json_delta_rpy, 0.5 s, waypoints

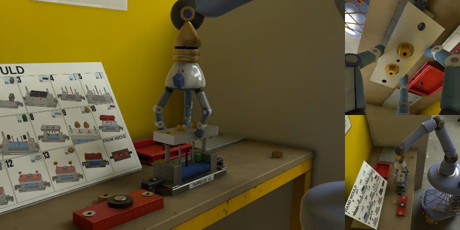R 458 201 122, 1 1 -100, 100 7 1, 74, tips 0 -43 148, 38 27 146, -37 26 147. Base. Camera -137 834 295, 70 -70 -16, -71 -71 1

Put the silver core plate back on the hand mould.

{"arm": {"position": {"x": -0.7, "y": 0.0, "z": -11.2}, "grip": 0.41, "thumb": {"thumb_x": 0.0, "thumb_y": 38.1, "thumb_z": -14.1}, "index": {"index_x": -12.9, "index_y": -27.6, "index_z": -6.2}, "middle": {"middle_x": 11.8, "middle_y": -27.3, "middle_z": -5.8}}}
